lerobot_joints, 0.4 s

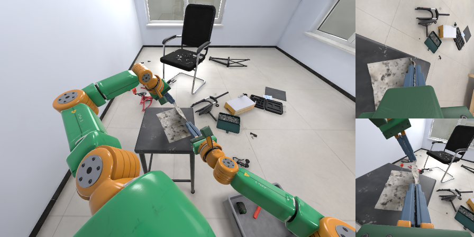R joints 69 -1 -99 93 0 -32 -108, 355 245 728, 38 88 -30, 92 -38 5, 2. L joints 113 95 -108 101 84 -62 81, 405 407 732, 55 2 -84, 81 -28 52, 2. Torso joints 554. Head 46 49. Camera 107 59 1121, 46 47 -75, 72 -70 0
{"right_j1.pos": 68.6, "right_j2.pos": -0.9, "right_j3.pos": -99.2, "right_j4.pos": 93.3, "right_j5.pos": -0.4, "right_j6.pos": -31.7, "right_j7.pos": -108.4, "right_grip.pos": 2, "left_j1.pos": 113.3, "left_j2.pos": 94.6, "left_j3.pos": -108.4, "left_j4.pos": 100.7, "left_j5.pos": 84.0, "left_j6.pos": -62.1, "left_j7.pos": 81.3, "left_grip.pos": 2, "t1.pos": 554.3, "pan.pos": 45.7, "tilt.pos": 48.6}

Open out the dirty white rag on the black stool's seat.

{"right_j1.pos": 66.4, "right_j2.pos": -3.8, "right_j3.pos": -104.1, "right_j4.pos": 92.1, "right_j5.pos": -10.1, "right_j6.pos": -27.9, "right_j7.pos": -113.5, "right_grip.pos": 0, "left_j1.pos": 118.8, "left_j2.pos": 111.0, "left_j3.pos": -112.9, "left_j4.pos": 103.0, "left_j5.pos": 90.3, "left_j6.pos": -59.2, "left_j7.pos": 65.1, "left_grip.pos": 6, "t1.pos": 553.8, "pan.pos": 45.7, "tilt.pos": 48.7}
